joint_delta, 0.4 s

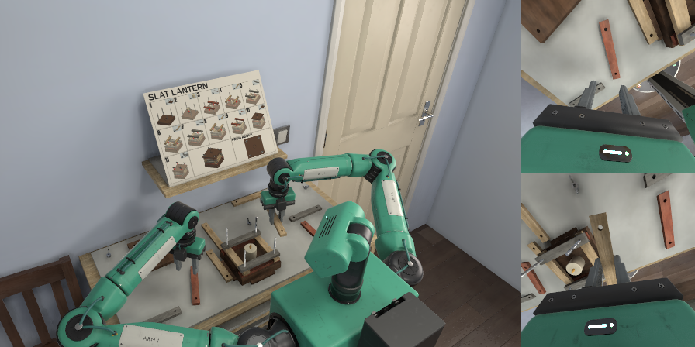R joints 111 35 -90 110 -70 95 -88, 497 -109 153, -1 -1 -100, -26 -96 1, 23. L joints 105 57 -82 122 108 -103 20, 455 253 149, 0 0 -100, -73 -68 0, 44. Torso joints 533. Base. Camera -385 572 1139, 67 -46 -58, -54 -84 4

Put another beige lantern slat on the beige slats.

R509429535473523513409477 L515624501498498460524500 B500500500
